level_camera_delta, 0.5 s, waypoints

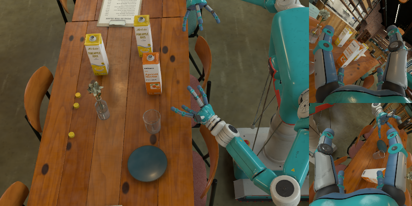R 99 1186 1224, 16 55 -82, -99 14 -10, 126, tips 0 -73 123, 72 0 123, 0 72 123, -72 0 123. L 23 1256 899, -67 -18 72, 16 -98 -10, 126, tips 0 73 123, 73 0 123, 0 -73 123, -73 0 123. Camera 1510, -7 82 57, 100 8 0

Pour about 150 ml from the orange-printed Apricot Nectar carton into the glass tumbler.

R500500500 L451559597536474464500
